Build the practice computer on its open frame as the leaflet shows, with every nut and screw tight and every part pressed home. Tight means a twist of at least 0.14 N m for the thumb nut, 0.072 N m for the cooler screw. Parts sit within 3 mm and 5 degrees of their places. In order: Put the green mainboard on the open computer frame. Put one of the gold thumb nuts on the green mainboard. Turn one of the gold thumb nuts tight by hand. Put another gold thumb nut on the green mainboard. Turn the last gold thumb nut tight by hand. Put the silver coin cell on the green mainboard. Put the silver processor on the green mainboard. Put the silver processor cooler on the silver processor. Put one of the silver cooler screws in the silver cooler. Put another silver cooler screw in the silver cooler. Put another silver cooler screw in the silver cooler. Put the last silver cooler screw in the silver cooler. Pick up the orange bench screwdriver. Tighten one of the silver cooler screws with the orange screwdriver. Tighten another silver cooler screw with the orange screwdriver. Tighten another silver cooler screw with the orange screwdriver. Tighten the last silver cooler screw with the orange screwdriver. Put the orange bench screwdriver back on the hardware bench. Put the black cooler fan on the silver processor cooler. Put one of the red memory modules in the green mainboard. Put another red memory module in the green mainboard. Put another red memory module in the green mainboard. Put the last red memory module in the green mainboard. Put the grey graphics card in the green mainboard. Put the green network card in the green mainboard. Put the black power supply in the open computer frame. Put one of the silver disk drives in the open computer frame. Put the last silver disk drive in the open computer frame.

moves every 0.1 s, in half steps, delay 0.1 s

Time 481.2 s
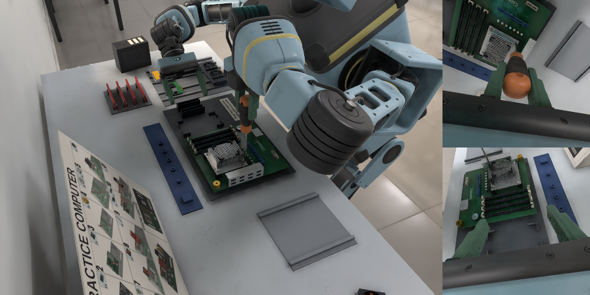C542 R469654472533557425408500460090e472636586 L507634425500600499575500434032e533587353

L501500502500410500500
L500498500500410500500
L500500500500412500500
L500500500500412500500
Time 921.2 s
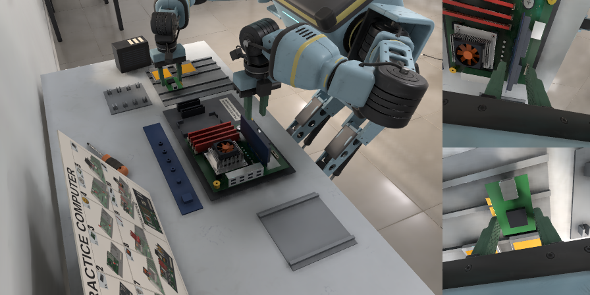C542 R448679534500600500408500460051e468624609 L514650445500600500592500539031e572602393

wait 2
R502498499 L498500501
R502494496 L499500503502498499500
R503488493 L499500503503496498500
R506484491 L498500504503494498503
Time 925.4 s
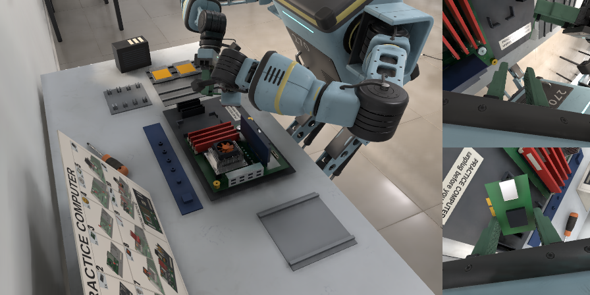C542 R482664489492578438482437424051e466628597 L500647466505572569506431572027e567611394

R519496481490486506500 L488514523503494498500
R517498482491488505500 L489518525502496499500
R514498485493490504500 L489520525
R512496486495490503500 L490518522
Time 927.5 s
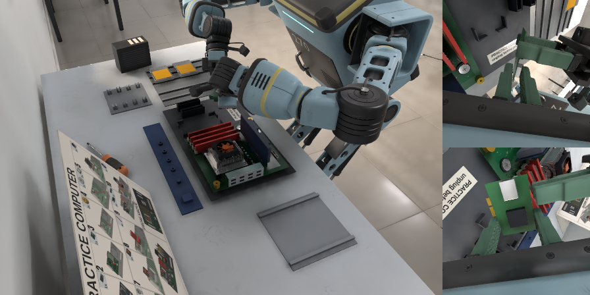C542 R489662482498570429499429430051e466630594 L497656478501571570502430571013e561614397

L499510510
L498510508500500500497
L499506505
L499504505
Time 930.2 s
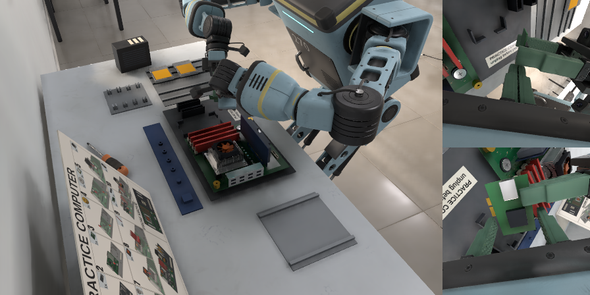C542 R489662482498570429499429430064e466630594 L497659481501571570502430571001e559616398

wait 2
R499498503
R500496504
R500492507
R501490509500500500505
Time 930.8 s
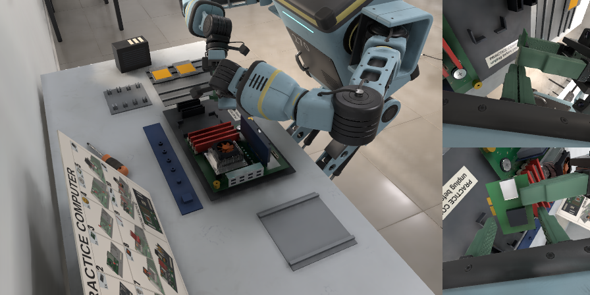C542 R489661483498570429499429430064e466630595 L497659481501571570502430571001e559616398

R501488513
R501488513500500500497
R501490509
R500494504
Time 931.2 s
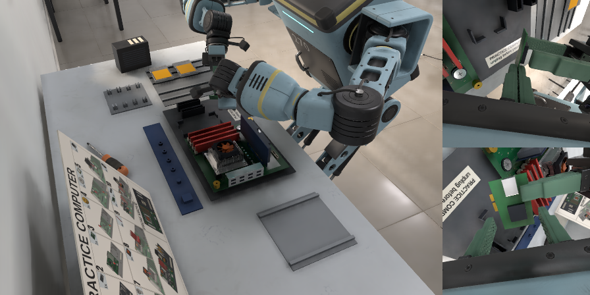C542 R489659485498570429499429430066e466628597 L497659481501571570502430571001e559616398

R499498503
hold
hold
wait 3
R499498503 L502498499
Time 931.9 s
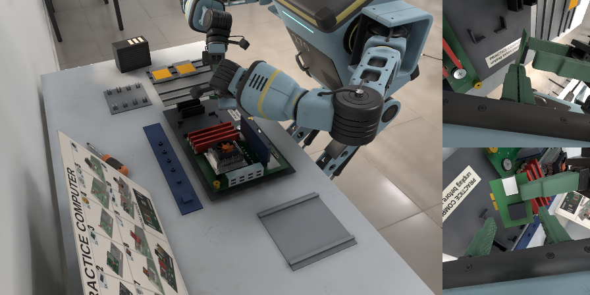C542 R489659486498570429499429430066e466628598 L497659481501571570502430571001e559616398

R498496508 L505494497
R494494513 L511490496
R491492517500500500504 L516486495
R490490522 L519480493
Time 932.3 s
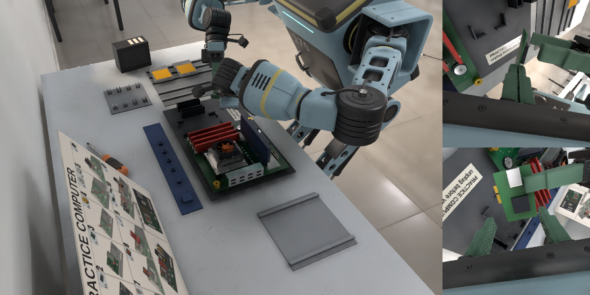C542 R488658488498570429499429430066e467627601 L499657480501571570502430571001e562615397

R488490526 L523474488
R486488532 L527474486
R485486537e507482543 L528478485498504501500e527484491
R481486542 L526482484495508503500
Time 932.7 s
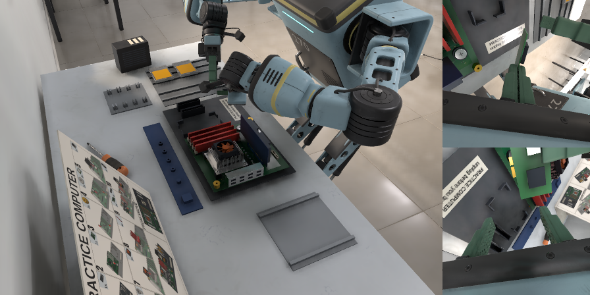C542 R485655495498570429499429430070e468625609 L504652477502571570503430571001e567612394

R476486545503498501500 L522486482493510504500
R470488544505496501500 L519492481491514505500
R464492541508494502500 L516498481490516506500
R462496537511492503505 L515500482490518506500
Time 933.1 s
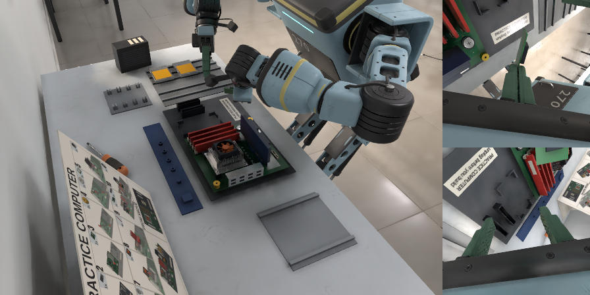C542 R479652505499573431502431427070e471622619 L509650473505576565513435575001e570610393

R462498537512492504500 L513502483490518506500
R460498538514492503500 L513502483488518507500
R462500537514492503500 L513500483488518507500
R462500537514492503500e507484515 L512500481488518507500
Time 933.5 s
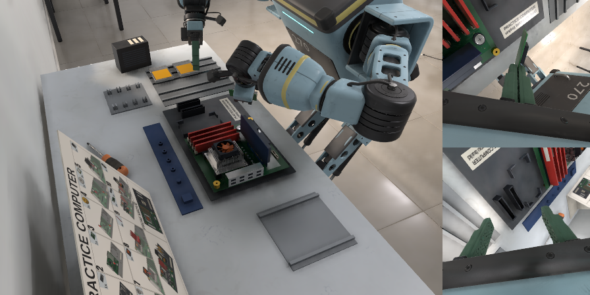C542 R470652513501579439508439421075e473619623 L512650469509581557527443577001e570609393

R461502535513492502500 L512500481488518507500
R459500536512492504500 L513500483488518507500
R460498538512492504500 L513500483490516506500
R460496538514492503500 L513500483490516506500
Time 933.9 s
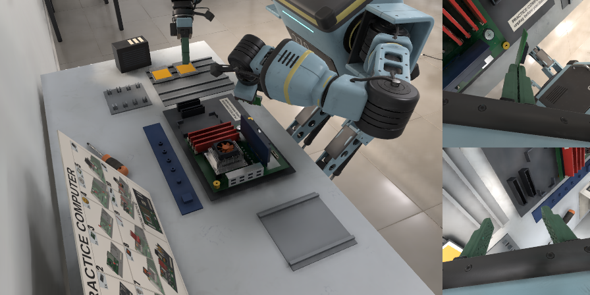C542 R460652523503585447516448416075e474617626 L515650464512587548542452577001e571607393

R458500539514490503504 L512500481488518507500
R457500537514490503500 L514500480488518507500
R457500537514492503500 L515500482488518507500
R459500536512492504500 L513502483488518507500
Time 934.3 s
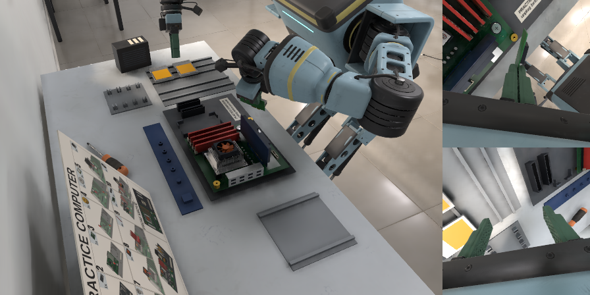C542 R451652531504590457523457413079e474616626 L518650460512592538555462574001e572606393

R462500537512492504500e501488502 L512500481490518506500e506488499
R460500538514492503500 L512500481490516506500
R458500539514492503500 L512500481488516507500
R458500539514492503500 L512500481487518506500
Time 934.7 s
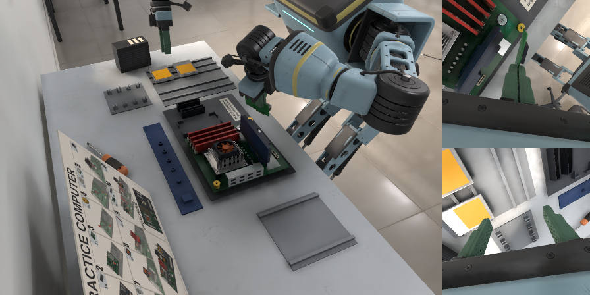C542 R444652539505593465529465411079e474614626 L520650456512595530565470570001e574604392

R458498539512492504504 L512498481488518507500
R462498537512492504500 L512500481488518507500
R462498537514492503500 L512500481490518506500
R461498535514492503500 L511498479490518506500
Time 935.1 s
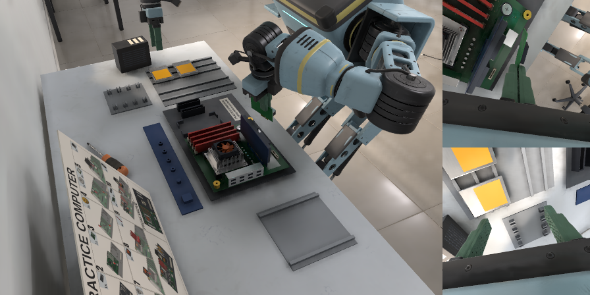C542 R435651547504596474535474410083e474613625 L523650452510597520575479562001e576604392

R461498535514492503500 L509498480488516507500
R462496537514492503500 L510498482488516507500
R460496538512490504500 L511498484490518506500
R460498538512490504500 L510500482490518506500
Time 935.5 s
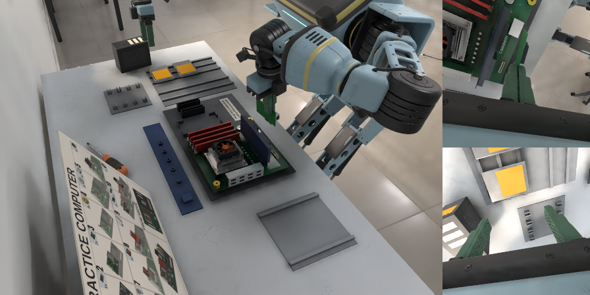C542 R426650556503599484542484411083e473612623 L525650448507599511584489553001e579603391

R460500538514492503504e496486489 L510500482488518507500
R459498536514492503500 L511502479490516506500e520494498
R459496536512492504500 L510506478491514505500
R460500538512492504500 L509516476493510504500
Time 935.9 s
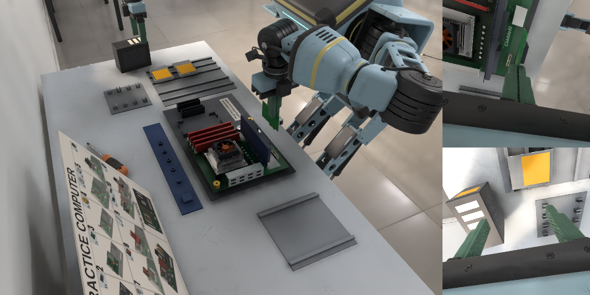C542 R417650564502600493548493413087e471609620 L527650443502600502590497543001e583603391

R463506539511494503500 L510528473495506503500
R468512536507496503500 L509534472
R471516534504498502503 L507536473
R475516529 L505536478
